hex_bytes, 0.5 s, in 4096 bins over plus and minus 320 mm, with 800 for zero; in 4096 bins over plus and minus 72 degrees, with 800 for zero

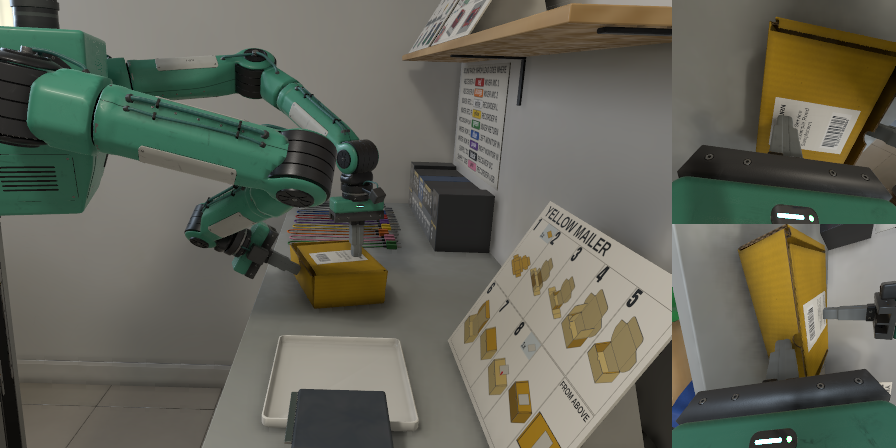R -78 405 1161, 84 49 23, 47 -87 13, 0. L 57 375 1203, 3 100 1, -96 3 -27, 0. Base. Camera 457, 1 25 97, 100 -3 0

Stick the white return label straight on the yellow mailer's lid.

800800800800800800FF97FD9567FD7818007F9FFF800800800
